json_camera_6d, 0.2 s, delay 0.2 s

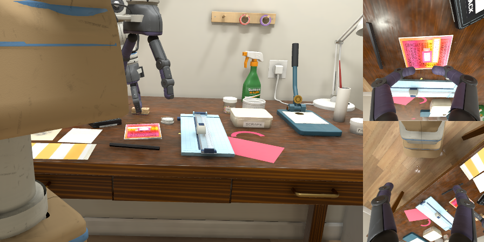R -76 -70 646, -4 96 28, -72 -22 66, 126, tips 0 -74 146, 0 74 147. L -127 -29 1016, 18 93 31, -11 -30 95, 32, tips 0 25 130, 0 -24 131. Camera 336, 3 -96 -29
{"right": {"position": [-0.076, -0.070, 0.646], "rotation": [-0.696, 0.180, -0.695, -0.717, -0.223, 0.661], "gripper": 0.126, "thumb": [0.000, -0.074, 0.146], "index": [0.000, 0.074, 0.147]}, "left": {"position": [-0.127, -0.029, 1.016], "rotation": [-0.978, 0.201, -0.053, -0.112, -0.295, 0.949], "gripper": 0.032, "thumb": [0.000, 0.025, 0.130], "index": [0.000, -0.024, 0.131]}}

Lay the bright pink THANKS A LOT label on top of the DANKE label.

{"right": {"position": [-0.076, -0.070, 0.646], "rotation": [-0.696, 0.180, -0.695, -0.717, -0.223, 0.661], "gripper": 0.126, "thumb": [0.000, -0.074, 0.146], "index": [0.000, 0.074, 0.147]}, "left": {"position": [-0.146, -0.053, 0.988], "rotation": [-0.979, 0.197, -0.054, -0.111, -0.288, 0.951], "gripper": 0.032, "thumb": [0.000, 0.025, 0.130], "index": [0.000, -0.024, 0.131]}}
